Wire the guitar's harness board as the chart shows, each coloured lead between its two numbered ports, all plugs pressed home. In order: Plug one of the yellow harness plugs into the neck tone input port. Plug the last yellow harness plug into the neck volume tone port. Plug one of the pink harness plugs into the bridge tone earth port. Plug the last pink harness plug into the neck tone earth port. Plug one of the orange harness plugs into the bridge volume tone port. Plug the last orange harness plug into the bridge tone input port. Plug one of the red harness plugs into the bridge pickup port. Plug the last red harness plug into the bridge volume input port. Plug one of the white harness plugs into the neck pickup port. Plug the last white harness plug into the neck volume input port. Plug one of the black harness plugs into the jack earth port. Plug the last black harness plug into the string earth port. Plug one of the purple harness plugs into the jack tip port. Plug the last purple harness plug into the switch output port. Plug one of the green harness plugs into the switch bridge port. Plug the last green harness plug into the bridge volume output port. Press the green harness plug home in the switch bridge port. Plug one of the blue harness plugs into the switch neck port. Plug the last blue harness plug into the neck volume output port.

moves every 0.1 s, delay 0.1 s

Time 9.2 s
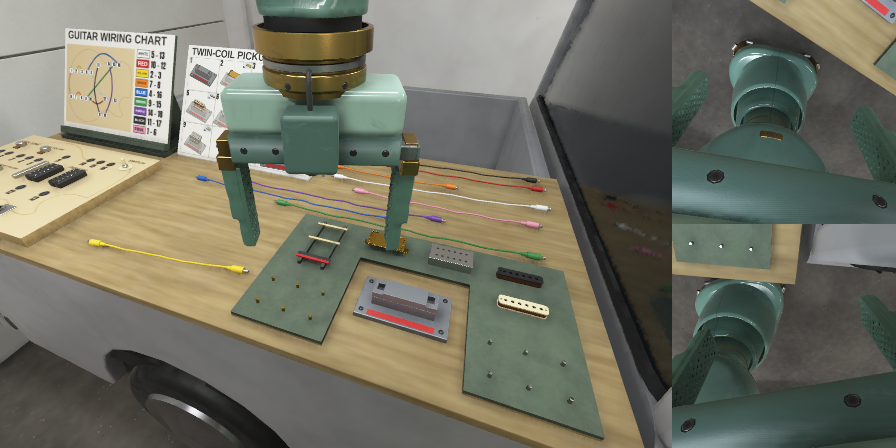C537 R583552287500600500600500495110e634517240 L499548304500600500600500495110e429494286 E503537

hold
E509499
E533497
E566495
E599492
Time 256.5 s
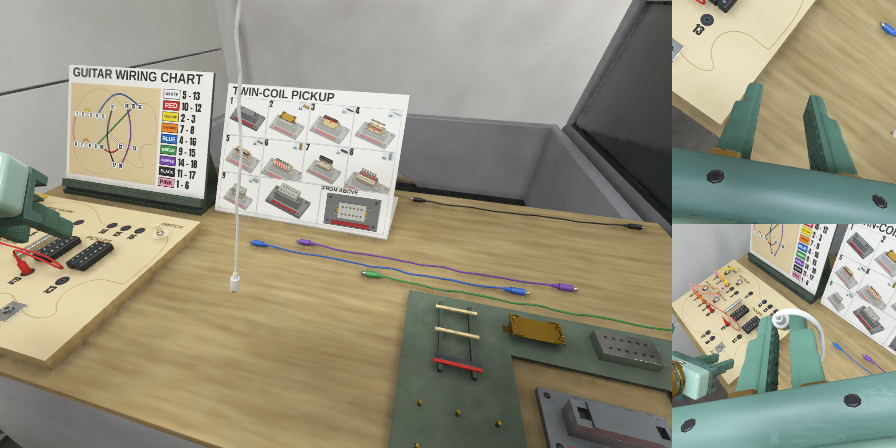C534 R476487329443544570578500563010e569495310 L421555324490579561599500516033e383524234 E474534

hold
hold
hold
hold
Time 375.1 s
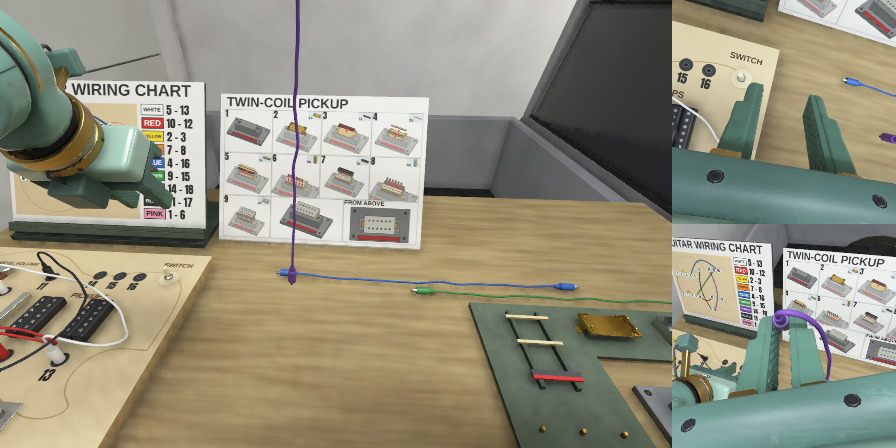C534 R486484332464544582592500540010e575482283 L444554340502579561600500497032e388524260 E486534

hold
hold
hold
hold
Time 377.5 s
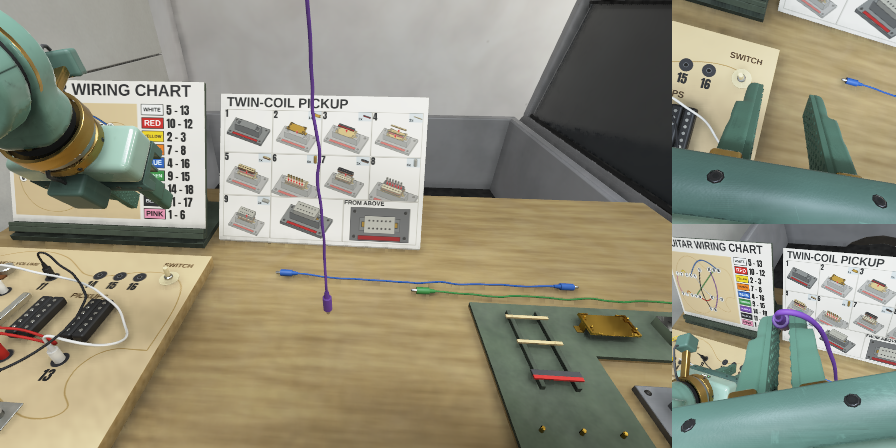C534 R486484332464544582592500540010e575482283 L444554340502579561600500497032e388524260 E486534

hold
hold
hold
hold
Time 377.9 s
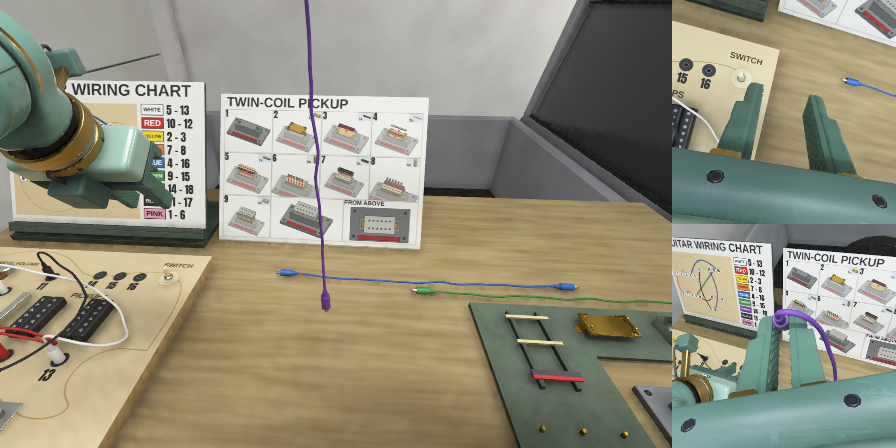C534 R486484332464544582592500540010e575482283 L444554340502579561600500497032e388524260 E486534

hold
hold
hold
hold
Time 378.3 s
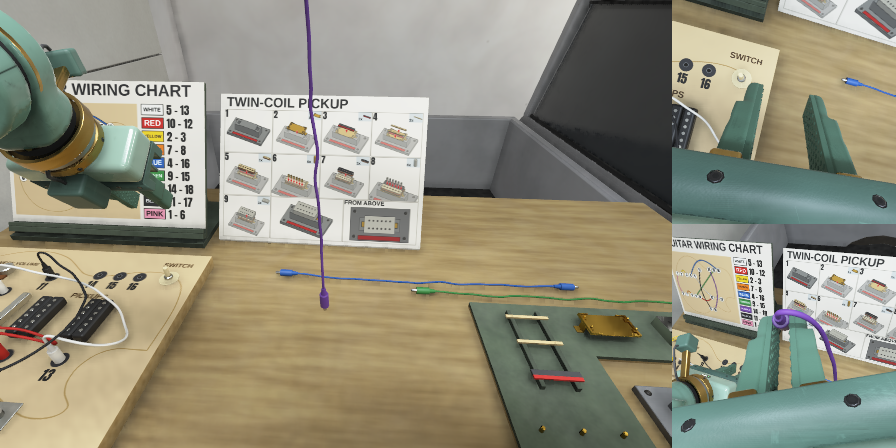C534 R486484332464544582592500540010e575482283 L444554340502579561600500497032e388524260 E486534

hold
hold
hold
hold
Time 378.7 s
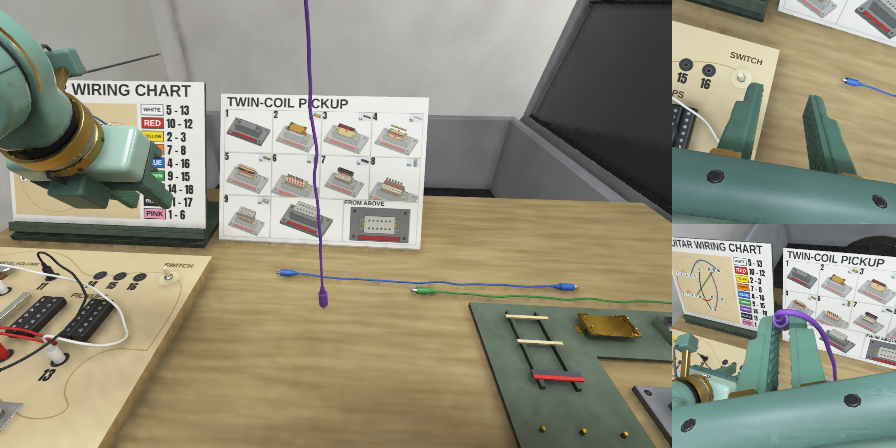C534 R486484332464544582592500540010e575482283 L444554340502579561600500497032e388524260 E486534

hold
hold
hold
hold
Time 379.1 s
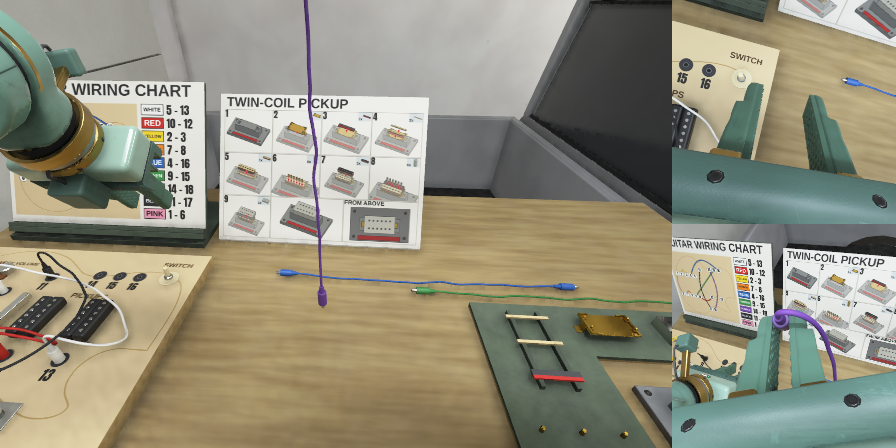C534 R486484332464544582592500540010e575482283 L444554340502579561600500497032e388524260 E486534

hold
hold
hold
hold
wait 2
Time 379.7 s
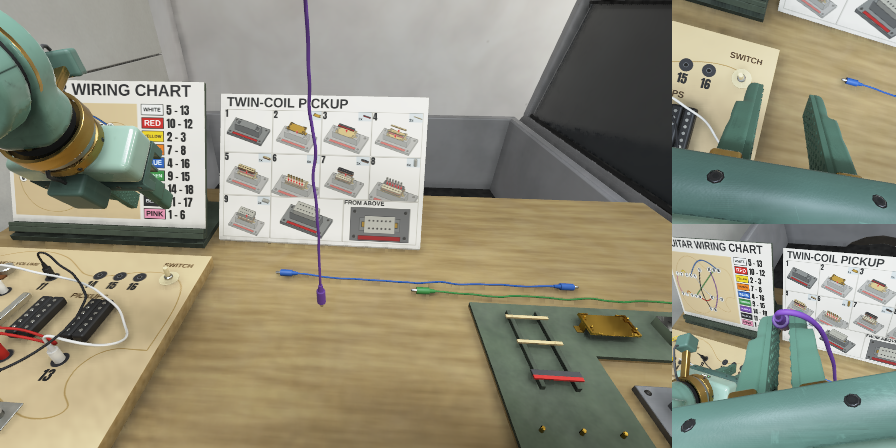C534 R486484332464544582592500540010e575482283 L444554340502579561600500497032e388524260 E486534

hold
hold
L503502498500502500504
L507504495500504500500
L513508492500506500500
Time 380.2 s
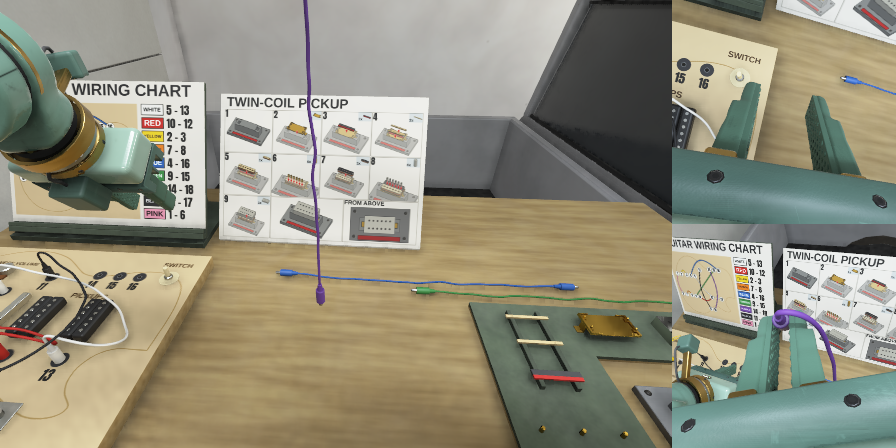C534 R486484332464544582592500540010e575482283 L444555340503579561600500494036e388524260 E486534

L518513489499509500500
L524518486499513500500
L528520483499515501500
L531522481499516500500
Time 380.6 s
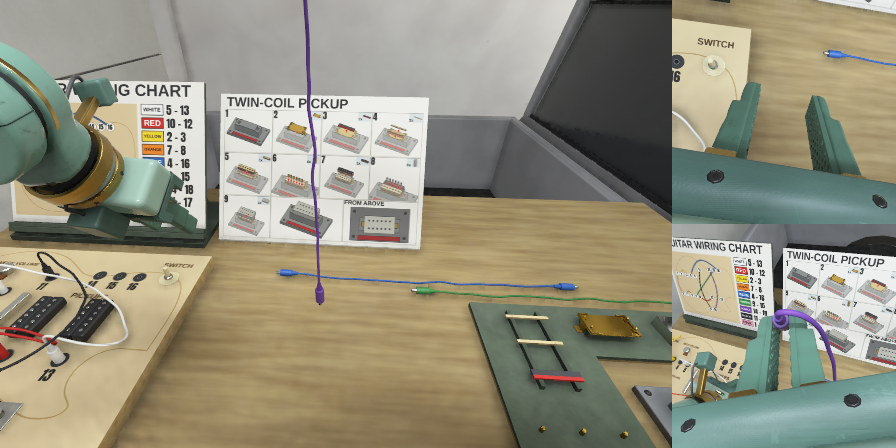C534 R486484332464544582592500540010e575482283 L453561335512580559598500479036e388528261 E486534

L532523480499517500505
L532524479499518500500
L532524479499517500504
L533523480499517500500
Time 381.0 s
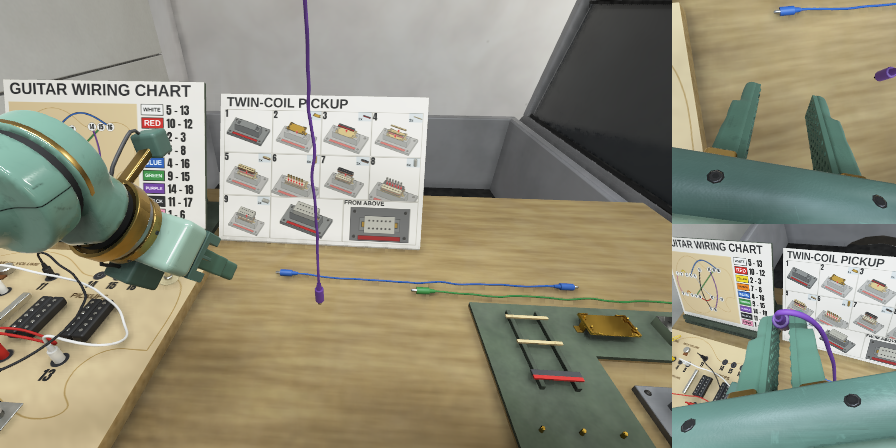C534 R486484332464544582592500540010e575482283 L467571326526581553589500455036e388534263 E486534

L532523482499517500505
L531522486499515500500
L529520491499512500500
L525516497499508500500
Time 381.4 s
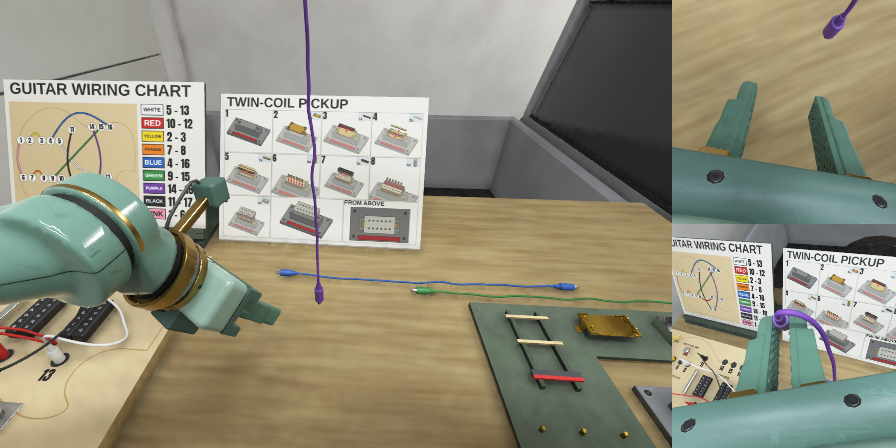C534 R486484332464544582592500540010e575482283 L480581320537581545577500436041e392541268 E486534

L519511501500506500500
L513507503
L508504504500501500500
L504501503
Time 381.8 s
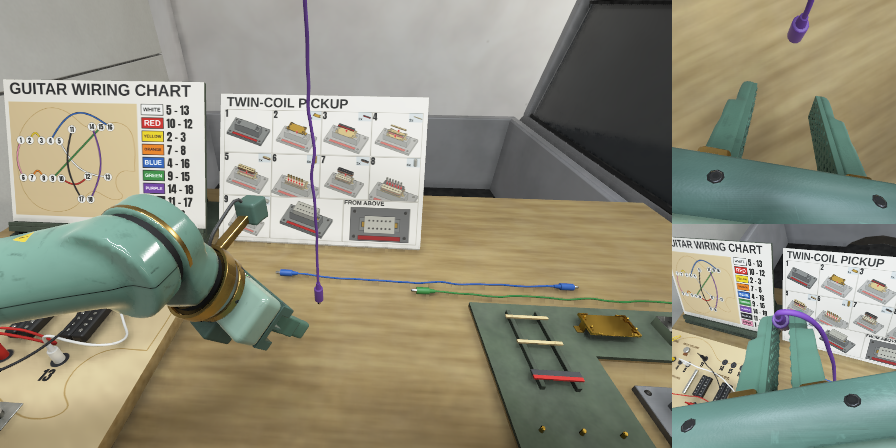C534 R486484332464544582592500540010e575482283 L488586320540582541572500430041e398545272 E486534

L502500501
hold
hold
L501499501
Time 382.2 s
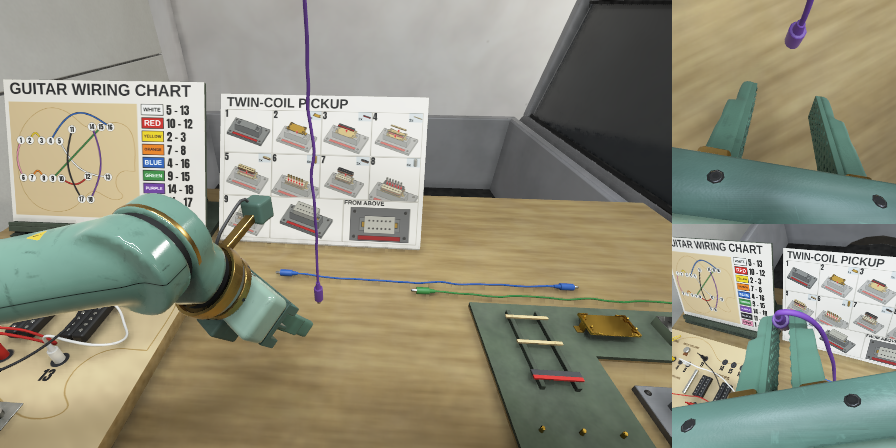C534 R486484332464544582592500540010e575482283 L489586321540582541572500430041e399546273 E486534

L503499503500500500496
L505498506
L507497508500500500497
L510497511
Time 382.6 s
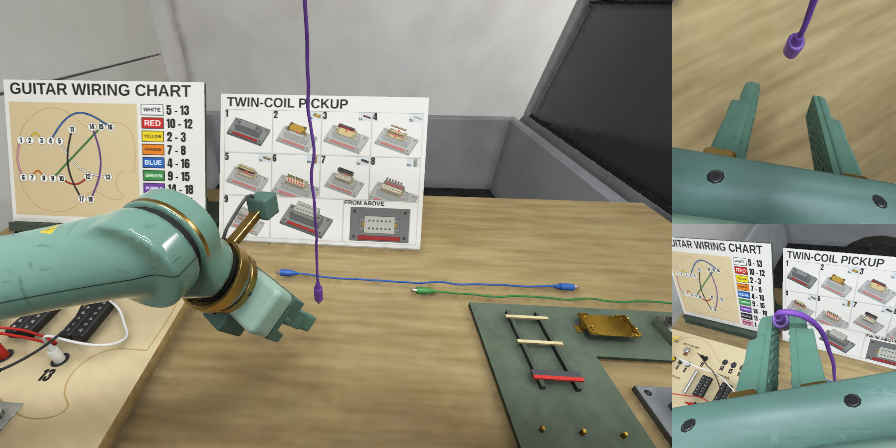C534 R486484332464544582592500540010e575482283 L490586323540582541572500430034e400546274 E486534

L512497513500500500497
L511497512
L509498509
L506498506
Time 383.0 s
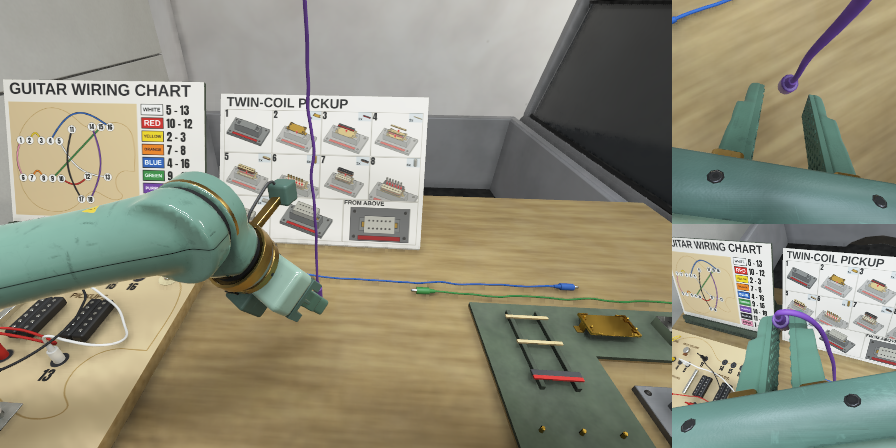C534 R486484332464544582592500540010e575482283 L495585328540582541572500430031e405545278 E486534

L504498505
hold
L501499500501500500503
hold
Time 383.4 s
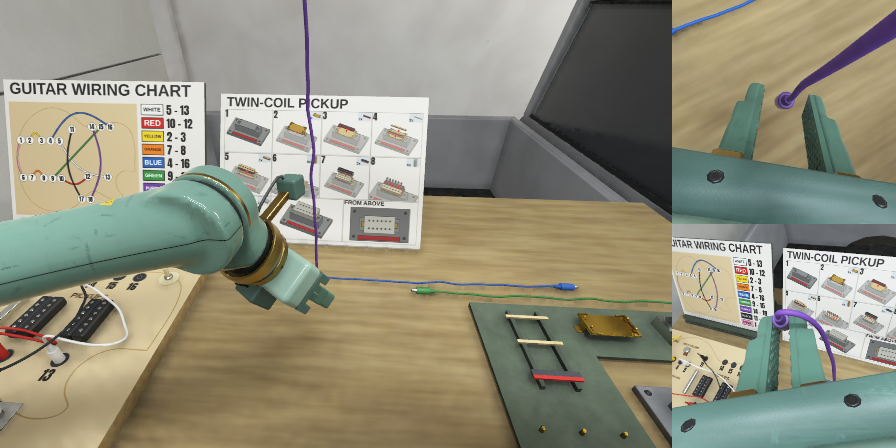C534 R486484332464544582592500540010e575482283 L496584330540582541572500430031e408545279 E486534

L499500499500500500497
hold
L500500500
hold
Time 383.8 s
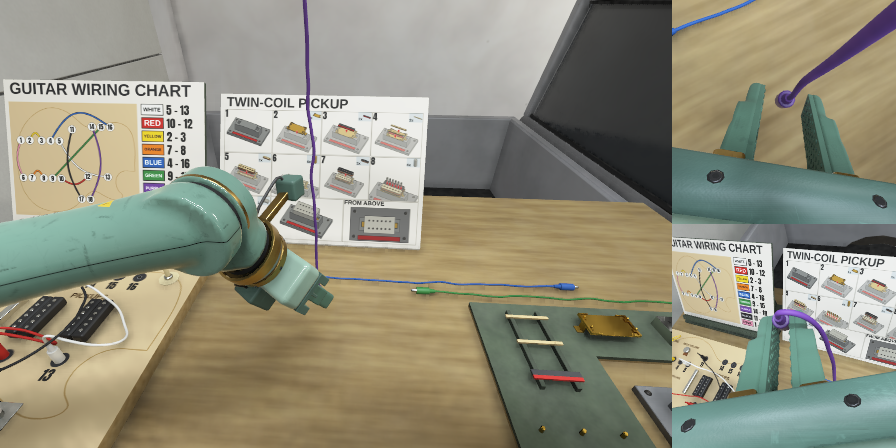C534 R486484332464544582592500540010e575482283 L496585330540582541572500430030e408545279 E486534

hold
hold
L500499499500500500470
hold
hold
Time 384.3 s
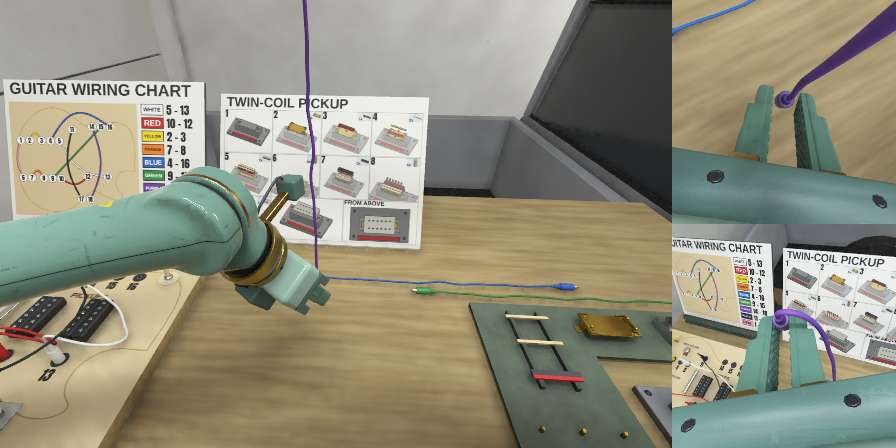C534 R486484332464544582592500540010e575482283 L496585330540582541572500430011e408545279 E486534

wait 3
L498498502500499500500
L496495505500497500500
R502502499 L493491508500494500500
R505506499499499499500 L491488512500492500500
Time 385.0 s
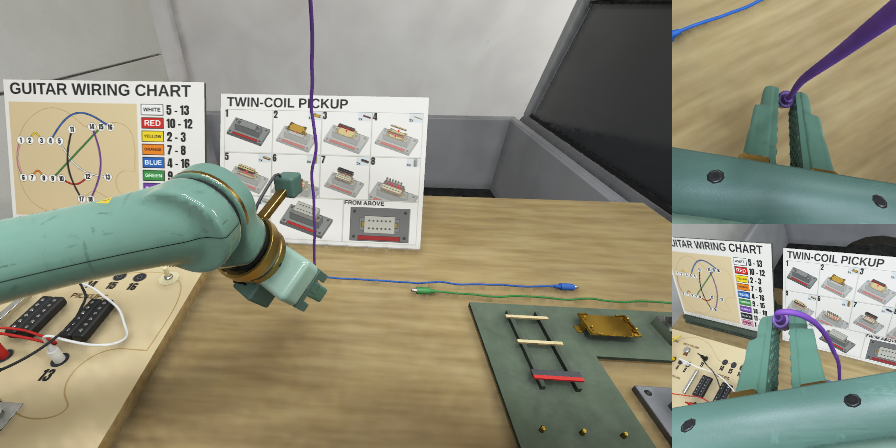C534 R486484332464544582592500540010e575482283 L495584331539582542573500432010e408544279 E486534

R508511500498499498500 L487484516500490500500
R511516500497499498500 L484482519501488500500
R514521500496498498500 L483480521501487500500
R517524500495498497500 L483479522500486500500
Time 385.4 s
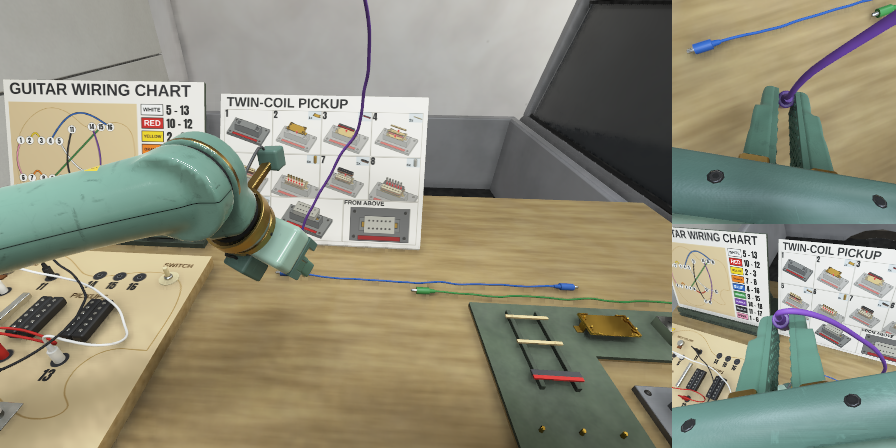C534 R490488332464546581591499541010e579484284 L490578338533582547582500443010e408539279 E486534

R520527501494498497500 L483479522500486500500
R520529500494498497500 L482479522500486501500
R519529500494498497500 L482479522500486501500
R519529500494497496500 L482478521500486500500
